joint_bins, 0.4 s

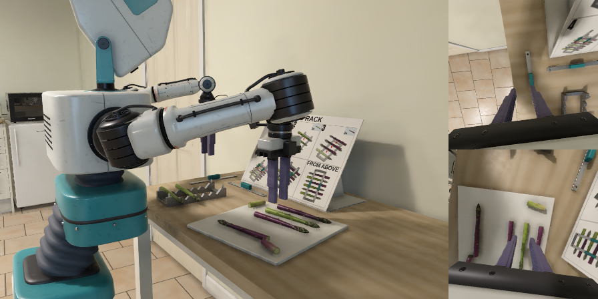R joints 108 34 -105 94 -75 85 -45, 481 -157 67, -1 0 -100, 98 22 0, 34. L joints 102 50 -90 79 96 -101 -147, 523 341 111, 0 0 -100, 7 -100 0, 39. Torso joints 306. Base. Camera -143 -948 376, 49 85 -18, 87 -50 0

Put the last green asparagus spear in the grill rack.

126 139 121 121 124 124 105 77 128 128 128 128 128 128 128 78 127 128 128 128
